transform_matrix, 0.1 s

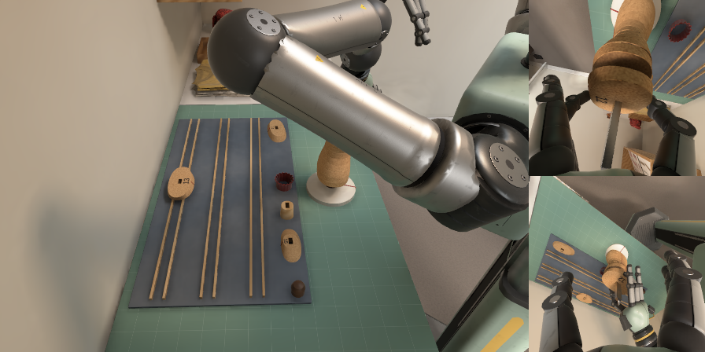R 369 -200 1254, -2 0 -100, -98 22 2, 126, tips 0 -76 145, 23 74 147, 0 74 147, -23 103 129. L 400 -66 1101, 25 -49 -83, 76 63 -14, 77, tips 0 49 145, 23 -86 142, 0 -45 147, -23 -87 141. Base. Camera 85 694 1575, 45 -59 -67, -80 -60 0
right matrix: -0.221 -0.975 -0.016 0.369 -0.975 0.221 -0.002 -0.200 0.006 0.015 -1.000 1.254; gripper: 0.126; thumb: 0.000 -0.076 0.145; index: 0.023 0.074 0.147; middle: 0.000 0.074 0.147; ring: -0.023 0.103 0.129
left matrix: -0.598 0.760 0.254 0.400 0.597 0.633 -0.493 -0.066 -0.535 -0.143 -0.832 1.101; gripper: 0.077; thumb: 0.000 0.049 0.145; index: 0.023 -0.086 0.142; middle: 0.000 -0.045 0.147; ring: -0.023 -0.087 0.141
base: 0.000 0.000 0.000

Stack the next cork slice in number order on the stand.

right matrix: -0.221 -0.975 -0.016 0.369 -0.975 0.221 -0.003 -0.200 0.006 0.015 -1.000 1.254; index: 0.023 0.073 0.147; ring: -0.023 0.102 0.129
left matrix: -0.597 0.761 0.255 0.400 0.597 0.634 -0.492 -0.066 -0.536 -0.141 -0.832 1.085; gripper: 0.063; thumb: 0.000 0.031 0.144; index: 0.023 -0.089 0.140; middle: 0.000 -0.019 0.143; ring: -0.023 -0.089 0.140
